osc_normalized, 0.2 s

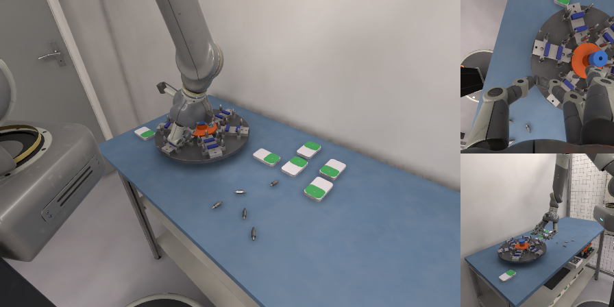R 445 -116 144, 24 35 -90, 93 -35 11, 5, tips 0 -17 175, 30 99 175, 0 12 178, -30 103 173. Base. Camera -147 -376 556, 78 16 -61, 17 -98 -5

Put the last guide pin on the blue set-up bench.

[-0.221, -0.197, -0.007, 0.104, -0.069, -0.077, 1.00, 0.000, 0.000, 0.000, 0.000, 0.000, 0.000, 0.000, 0.000, 0.000, 0.000, 0.000, 0.000, 0.000, 0.000, 0.000]
